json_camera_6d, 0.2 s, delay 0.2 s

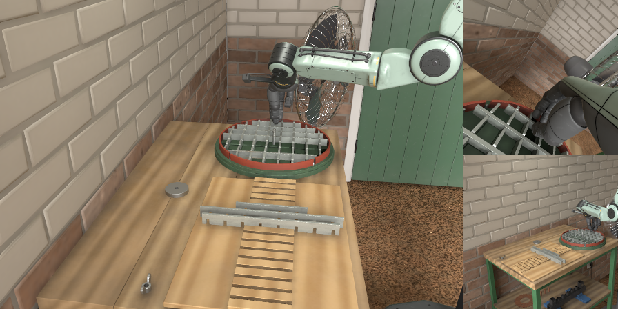R 135 -116 1285, 3 83 56, 14 -56 82, 6, tips 20 44 148, 30 69 150, 8 69 150, -13 49 76. Base. Camera 514, -1 -90 -44
{"arm": {"position": [0.135, -0.116, 1.285], "rotation": [-0.990, -0.054, 0.128, 0.136, -0.559, 0.818], "gripper": 0.006, "thumb": [0.020, 0.044, 0.148], "index": [0.030, 0.069, 0.150], "middle": [0.008, 0.069, 0.150], "ring": [-0.013, 0.049, 0.076]}, "base": [0.000, 0.000, 0.000]}

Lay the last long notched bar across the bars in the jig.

{"arm": {"position": [0.133, -0.133, 1.259], "rotation": [-0.990, -0.054, 0.127, 0.136, -0.552, 0.823], "gripper": 0.008, "thumb": [0.020, 0.042, 0.149], "index": [0.030, 0.069, 0.150], "middle": [0.008, 0.069, 0.150], "ring": [-0.013, 0.049, 0.079]}, "base": [0.000, 0.000, 0.000]}
